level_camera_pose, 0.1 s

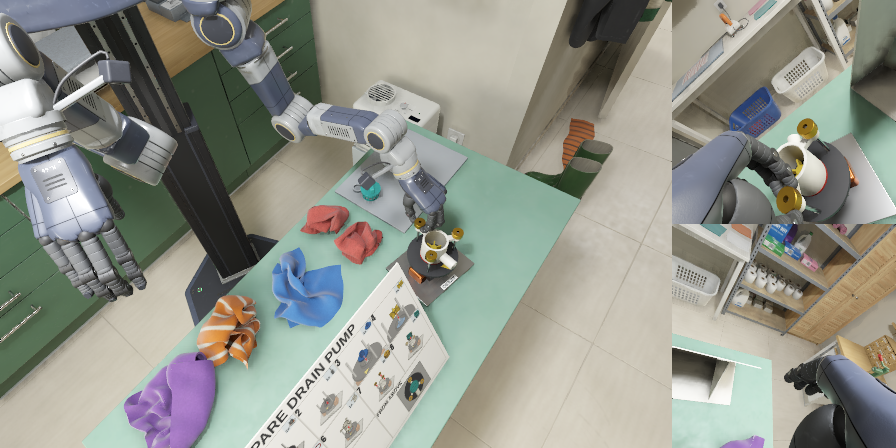R -297 439 283, 0 100 0, 44 0 -90, 96, tips 15 -12 123, 21 106 124, 4 106 125, -13 107 122, -28 104 102. L 133 820 561, 0 100 1, -77 0 64, 18, tips 15 -29 124, 24 -61 125, 6 -61 125, -10 -43 56, -22 -42 51. Base. Camera 966, -6 82 57, 100 7 0
R426610321500600500544500410096t500500500i500500500m500500500r500500500l500500500 L533705390500600501423500564018t500500500i500500500m500500500r500500500l500500500 B500500500

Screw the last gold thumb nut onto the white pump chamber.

L533705390500600500459500591003t502489497i499505498m500505498
